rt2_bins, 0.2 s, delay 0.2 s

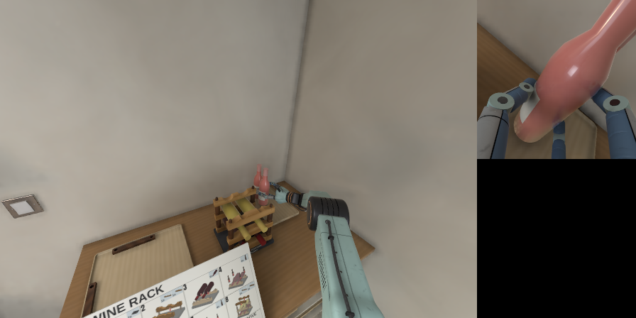R 722 -354 118, 91 34 -24, 35 -94 2, 68, tips 0 -38 154, 30 26 152, -40 28 153. Base. Camera 51 167 743, 80 -41 -44, -45 -89 0

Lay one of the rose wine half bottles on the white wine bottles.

0 125 133 149 93 133 138 159 128 128 128 128 128 128 128 128 128 128 128 128
